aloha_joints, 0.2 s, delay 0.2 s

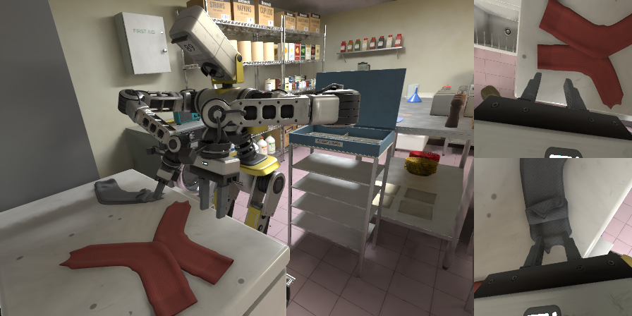R joints 99 4 -117 108 -105 88 -28, 387 -44 867, 36 -35 -86, -71 -70 -1, 36. L joints 106 71 -100 107 90 -85 37, 442 349 983, 18 1 -98, 2 -100 -1, 45. Torso joints 390. Base. Camera 717 722 1266, -66 -67 -34, -70 71 -6
[1.844, 1.248, -1.746, 1.872, 1.568, -1.487, 0.642, 0.41, 1.729, 0.067, -2.042, 1.885, -1.836, 1.539, -0.496, 0.33, 0.390, 0.000, 0.000, 0.000]

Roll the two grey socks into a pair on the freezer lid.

[1.844, 1.246, -1.746, 1.870, 1.569, -1.488, 0.641, 0.41, 1.724, 0.063, -2.047, 1.882, -1.840, 1.537, -0.494, 0.26, 0.389, 0.000, 0.000, 0.000]
